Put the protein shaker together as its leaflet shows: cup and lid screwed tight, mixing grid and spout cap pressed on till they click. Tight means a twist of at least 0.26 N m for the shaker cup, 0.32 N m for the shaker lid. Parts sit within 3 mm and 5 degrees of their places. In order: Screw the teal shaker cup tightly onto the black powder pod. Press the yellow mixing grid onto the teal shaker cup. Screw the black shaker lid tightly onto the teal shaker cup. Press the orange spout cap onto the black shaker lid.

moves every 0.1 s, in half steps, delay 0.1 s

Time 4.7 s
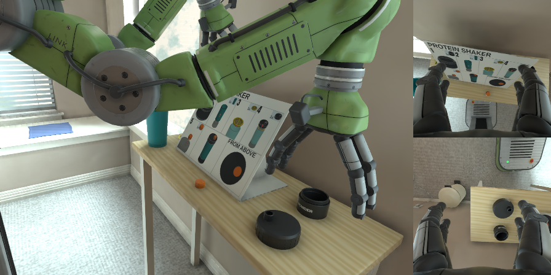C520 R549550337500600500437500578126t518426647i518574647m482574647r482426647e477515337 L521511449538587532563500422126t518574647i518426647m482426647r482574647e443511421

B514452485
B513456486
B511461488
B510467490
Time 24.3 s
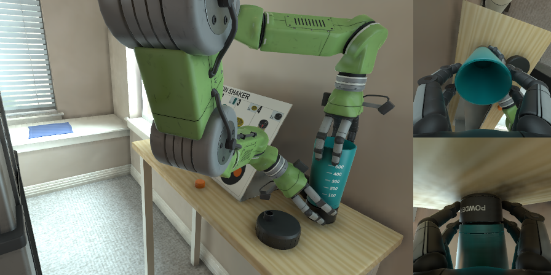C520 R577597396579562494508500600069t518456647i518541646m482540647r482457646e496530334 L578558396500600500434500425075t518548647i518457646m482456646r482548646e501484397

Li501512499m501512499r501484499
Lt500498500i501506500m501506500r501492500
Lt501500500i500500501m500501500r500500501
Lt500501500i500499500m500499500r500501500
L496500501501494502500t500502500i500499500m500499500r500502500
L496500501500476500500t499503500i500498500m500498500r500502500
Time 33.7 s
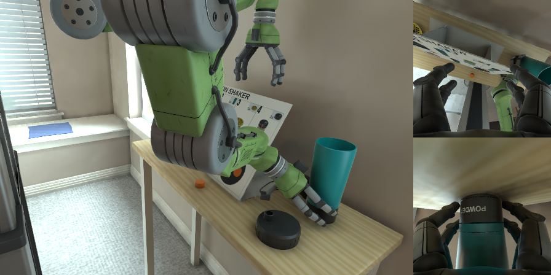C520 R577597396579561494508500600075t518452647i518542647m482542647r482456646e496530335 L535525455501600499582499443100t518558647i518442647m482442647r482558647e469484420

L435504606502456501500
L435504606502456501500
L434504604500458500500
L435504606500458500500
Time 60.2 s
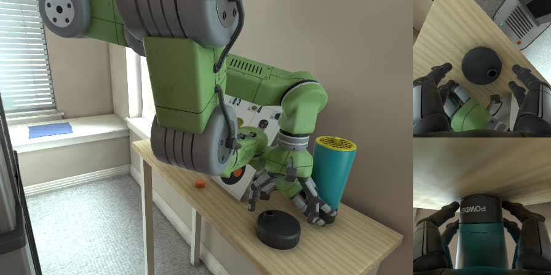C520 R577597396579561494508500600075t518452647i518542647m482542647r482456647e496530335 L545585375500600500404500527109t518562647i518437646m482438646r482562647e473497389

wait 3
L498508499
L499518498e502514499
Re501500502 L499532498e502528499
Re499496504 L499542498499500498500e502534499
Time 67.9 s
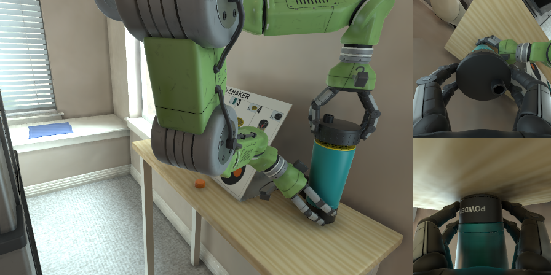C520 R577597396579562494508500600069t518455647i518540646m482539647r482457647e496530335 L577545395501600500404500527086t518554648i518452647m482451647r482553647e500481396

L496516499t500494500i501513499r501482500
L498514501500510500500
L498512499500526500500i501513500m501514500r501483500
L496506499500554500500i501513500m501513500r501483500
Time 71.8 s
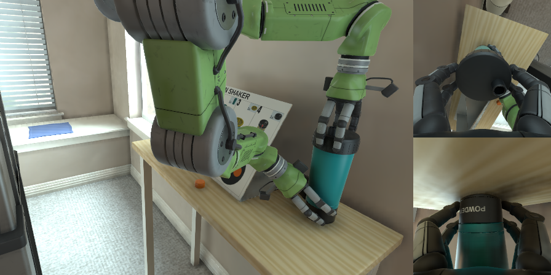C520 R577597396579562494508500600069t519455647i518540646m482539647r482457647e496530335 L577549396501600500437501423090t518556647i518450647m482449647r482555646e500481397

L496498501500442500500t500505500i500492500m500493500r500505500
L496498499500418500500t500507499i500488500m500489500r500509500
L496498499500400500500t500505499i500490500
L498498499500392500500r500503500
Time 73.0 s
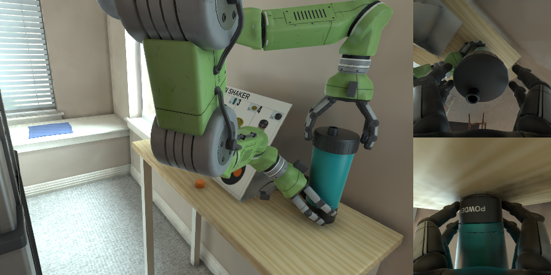C520 R577597396579562494508500600069t519455647i518540646m482539646r482457647e496530334 L578549396500600500599500488108t518562646i518438647m482438647r482563646e500489397

L496498499500392500500
L496498501500392500500
L498498501500392500500
L498498501500392500500
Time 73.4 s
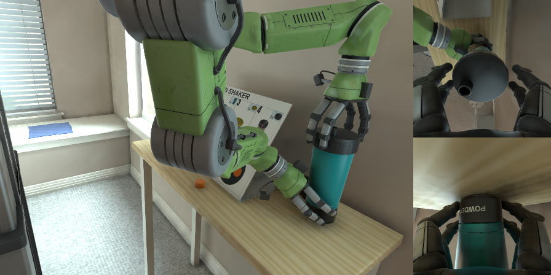C520 R577597396579562494508500600069t519455647i518540646m482539646r482457647e496530334 L577549396500600500578500562108t518562646i518438647m482438647r482563646e500491397

L496498499500392500500
L496498501499392498500
L498498501499392498500
L496498501500392500500
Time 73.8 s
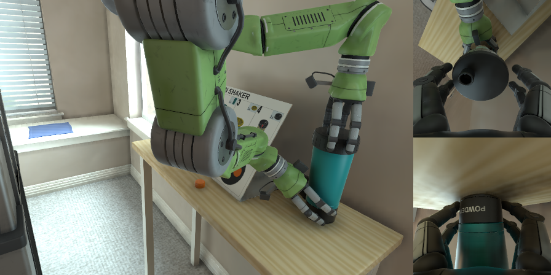C520 R577597396579562494508500600069t519455647i518540646m482539646r482457647e496530334 L577549396500600500511500599108t518562646i518438647m482438647r482563646e500493397

L496498499500392500500
L496500499500390500500
L498500499500390500500
L498498501499392498500
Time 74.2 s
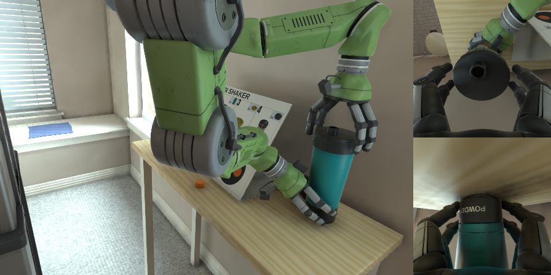C520 R577597396579562494508500600069t519455647i518540646m482539646r482457647e496530334 L577550396500600500436500577108t518562646i518438647m482438647r482563646e500494397

L498496501499392498500
L496498501500392500500
L496498501500392500500
L496498499499396498500
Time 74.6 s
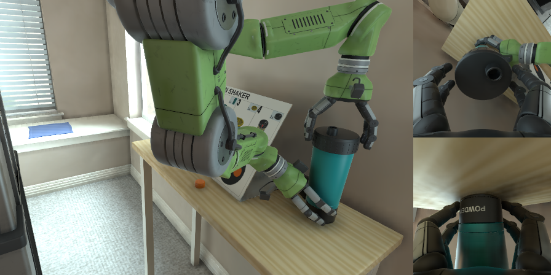C520 R577597396579562494508500600069t519455647i518540646m482539646r482457647e496530334 L577549396500600500400500509108t518562646i518438647m482438647r482563646e500495397

L498498499499404498500
L498498499500424500500
L496498501500450500500
L496500501500476500500
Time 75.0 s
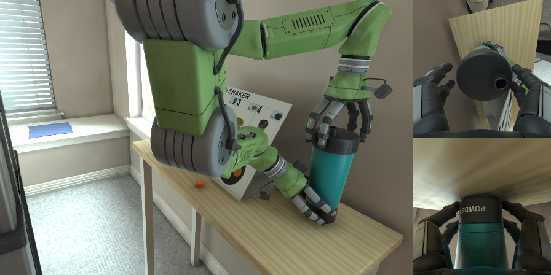C520 R577597396579562494508500600069t519455647i518540646m482539646r482457647e496530334 L577549396500600500411501455108t518562646i518438647m482438647r482563646e500495397

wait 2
L496498499
Lt500497500i500502500m500503500r500497500
Lt500492500i500508500m500508500r500491500
Lt500489500i500512500m500512500r500488500
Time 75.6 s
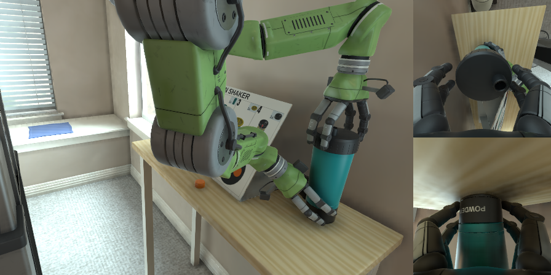C520 R577597396579562494508500600069t519455647i518540646m482539646r482457647e496530334 L577549396500600500412501452106t518561646i518439647m482439647r482561646e500496397

Lt500491500i500512500m500512500r500488500
Lt500498500i500505500m500505500r500495500
Lt500506500i500501500m500501500r500499500
L498498501500502500500t500502501i500506501m500506501r500493501
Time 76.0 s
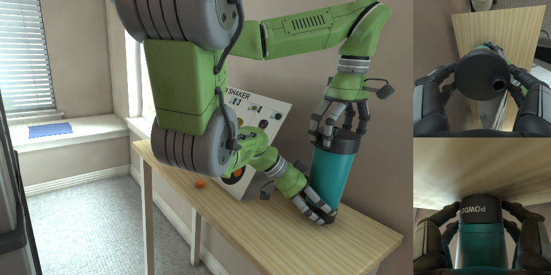C520 R577597396578562494508500600069t519455647i518540646m482539647r482457647e496530335 L577549396500600500412500452091t518555647i518448647m482449647r482553646e500496397

L498498501500514500500t500497501i500512500m500512500r500487500
L496498501500534500500t500492501i500515500m500515500r500483500
L496498501499564498500
L496498501499592498500r500482500
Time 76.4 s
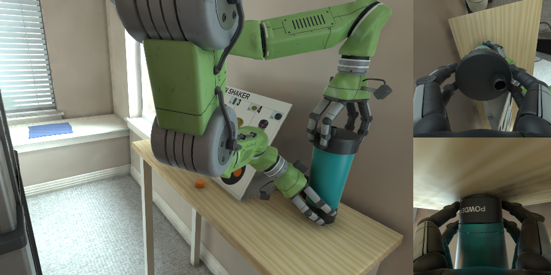C520 R577597396578562494508500600069t519455647i518540646m482539647r482457647e496530335 L577549396501600500403501475088t518555647i518451647m482452647r482553646e500496397

L496498499500610500500
L496500499502618499500
L498500501502620499500
L498500501500620500500
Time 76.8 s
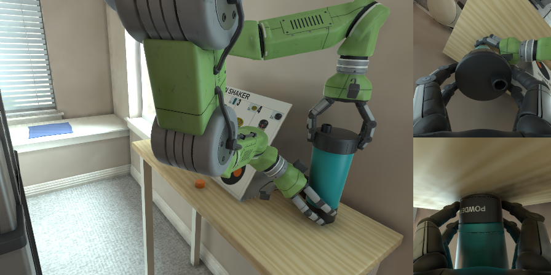C520 R577597396579562494508500600069t519455647i518540646m482539647r482457647e496530335 L577550396502600500417501555087t518554647i518451647m482452647r482553646e499495397

L496498501501620502500
L496500501502620499500
L496500501502620499500
L496500501502620499500
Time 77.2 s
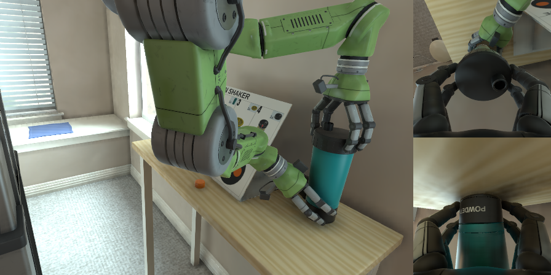C520 R577597396578562494508500600069t518455647i518540646m482540647r482457647e496530335 L577550396501600499489501599087t518554647i518451647m482451647r482552646e499494397

L496500501500620500500
L499500502502620499500r500483500
L499500502502618499500
L498500501502620499500i500514500
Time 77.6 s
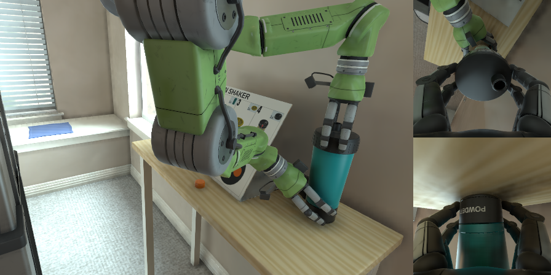C520 R577597396578562494508500600069t518455647i518540646m482540647r482457647e496530335 L577550396500600499569501573087t518554647i518450647m482451647r482552647e500492397

L496500501502620499500
L496500501502620499500
L498500501502620499500
L498500501500620500500
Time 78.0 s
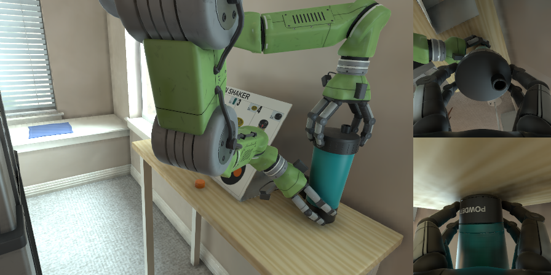C520 R577597396578562494508500600069t518455647i518540646m482540647r482457647e496530335 L577550396500600500600500494087t518554647i518450647m482451647r482552646e500490397

L498500501500620500500
L498500501499620498500
L496500499499620498500
L496500499502620499500
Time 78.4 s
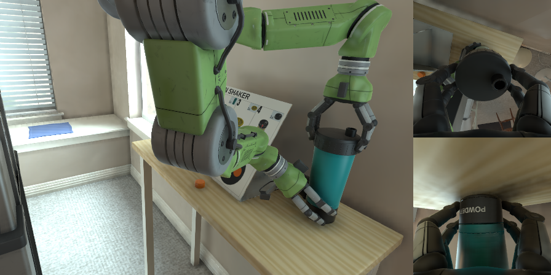C520 R577597396578562494508500600069t518455647i518540646m482540647r482457647e496530335 L577550396500600499559500420087t518554647i518451647m482451647r482552646e500487397

L498500501502620499500m500513500
L498498501500618500500
L498498501500616500500
L498498501499608498500
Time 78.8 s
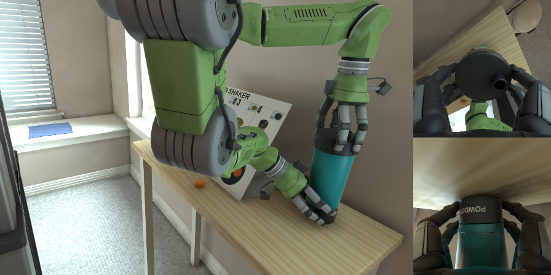C520 R577597396578562494508500600069t519455647i518540646m482540647r482457647e496530335 L577550396500600500478500403087t518554647i518451647m482451647r482552646e500484397

L498498501499584498500
L496498501502556499500
L496498499502528499500
hold
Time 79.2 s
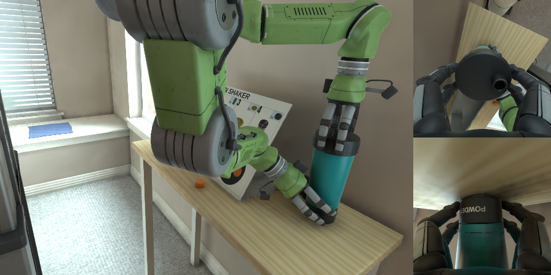C520 R577597396578562494508500600069t519455647i518540646m482540647r482457647e496530334 L577550396500600501438501422087t518554647i518451647m482451647r482552646e500483397

hold
L498498501500500500500t500496500i500510500m500510500r500488500
Lt500499500i500503500m500503500r500496500
L496498501500498500500t500501500i500499500m500499500r500501500
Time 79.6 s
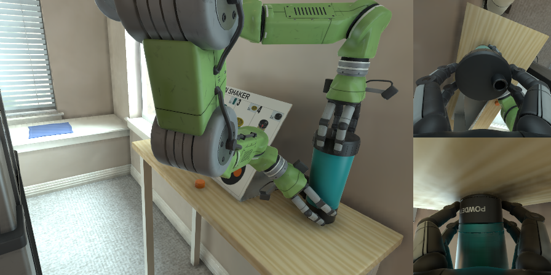C520 R577597396578562494508500600069t519455647i518540646m482540647r482457647e496530334 L577550396500600501437500422088t519555647i518450647m482451647r482553646e500483397

L496498499499492498500t500501500m500498500r500501500
L496498499499472498500t500502500i500498500m500498500r500501500
L498498499500448500500t500502500i500497500m500498500r500502500
L498500501500422500500t500505500i500493500m500493500r500505500
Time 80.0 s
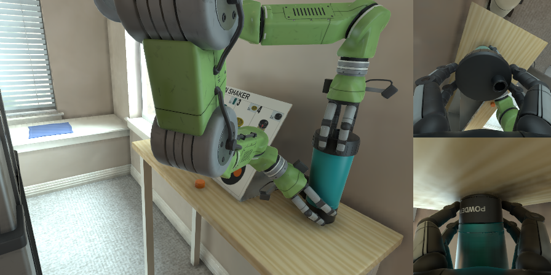C520 R577597396578562494508500600069t519455647i518540646m482540647r482457647e496531334 L577550396500600500454500411093t519557647i518448647m482449647r482555646e500484397

L498498501500404500500t500507500i500489500m500489500r500510500
L496498501500396500500t500505500r500508501
L496498501500394500500r500503500
L496500499500396500500
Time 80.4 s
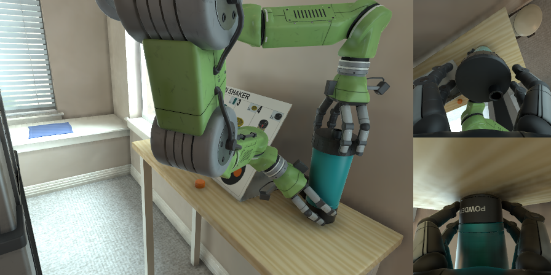C520 R577597396579562494508500600069t519455647i518540646m482540647r482457647e496530334 L577550396500600500525500403109t519563647i518438647m482438647r482564647e500486397

L498498499500396500500
L498498499500394500500t500500499
L496498501500396500500
L496498501500400500500
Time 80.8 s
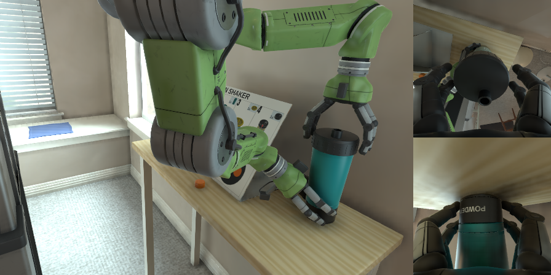C520 R577597396579562494508500600069t519455647i518540646m482540647r482457647e496530334 L577550396499600500585500447109t519563647i518437647m482438647r482563646e500489397

L496498501500406500500
L496498501500428500500
L498498499500454500500
L498498499500476500500
